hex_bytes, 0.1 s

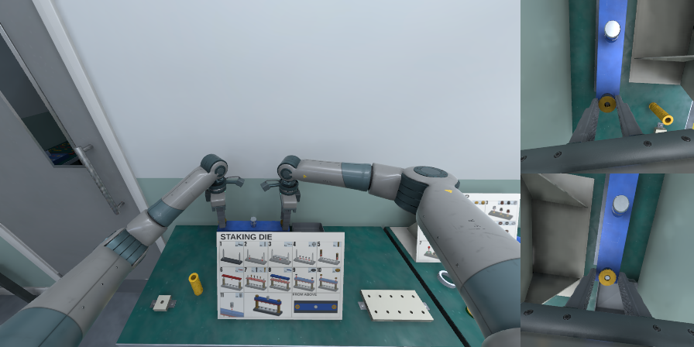R 100 571 507, 0 100 0, 0 0 100, 46. L -156 568 510, -1 100 -1, 19 -1 -98, 33. Base. Camera 1550, 0 55 84, 100 0 0

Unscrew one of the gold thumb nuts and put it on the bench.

800800800800800800A427FE7FC7EF800800800C25800800800
